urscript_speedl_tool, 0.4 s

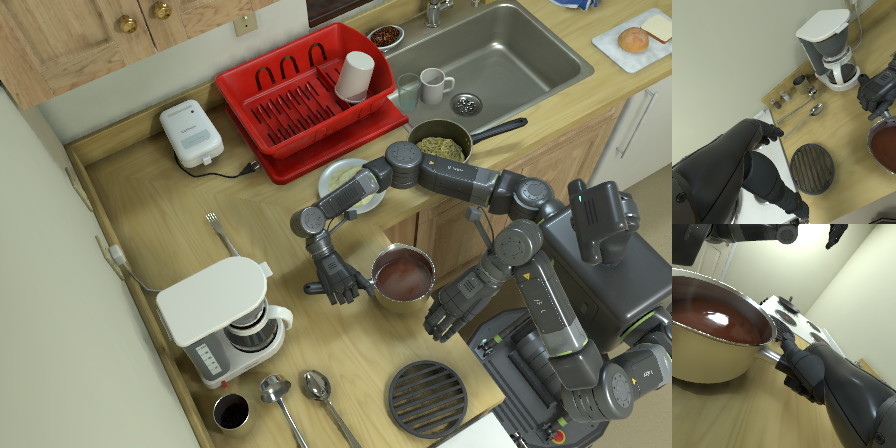R -43 1436 672, 22 94 -27, 41 -34 -85, 0, tips 54 100 78, 22 35 71, 5 37 71, -11 36 66, -28 39 63. L 165 1178 520, 0 100 0, 86 0 51, 96, tips 15 12 123, 21 -106 124, 4 -106 125, -13 -107 122, -28 -104 102. Camera 1485, -5 85 53, 100 6 0

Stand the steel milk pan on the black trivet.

speedl(in_tool([0.003, 0.004, -0.011, 0.00, 0.00, 0.00]), a=5) # right
rq_move(255) # right
set_thumb([0.000, 0.000, 0.000]) # right
set_index([0.000, 0.000, 0.000]) # right
set_middle([0.000, 0.000, 0.000]) # right
set_ring([0.000, 0.000, 0.000]) # right
set_little([0.000, 0.000, 0.000]) # right
speedl(in_tool([-0.001, 0.000, -0.011, 0.00, 0.00, 0.00]), a=5) # left
rq_move(0) # left
set_thumb([0.000, 0.000, 0.000]) # left
set_index([0.000, 0.000, 0.000]) # left
set_middle([0.000, 0.000, 0.000]) # left
set_ring([0.000, 0.000, 0.000]) # left
set_little([0.000, 0.000, 0.000]) # left
